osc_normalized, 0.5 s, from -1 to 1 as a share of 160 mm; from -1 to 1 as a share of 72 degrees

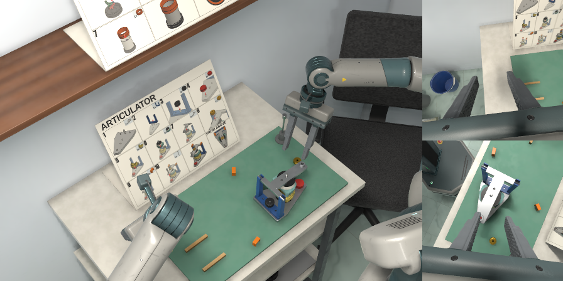R 494 -407 176, 0 31 -95, 100 4 1, 51. L 616 117 343, 55 -12 -83, -22 -98 0, 60. Camera 38 586 1522, 39 -51 -77, -81 -59 -2

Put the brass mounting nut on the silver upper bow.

[0.096, -0.309, -0.119, -0.145, -0.042, 0.234, 0.24, 0.000, 0.000, 0.000, 0.000, 0.000, 0.000, 0.06]
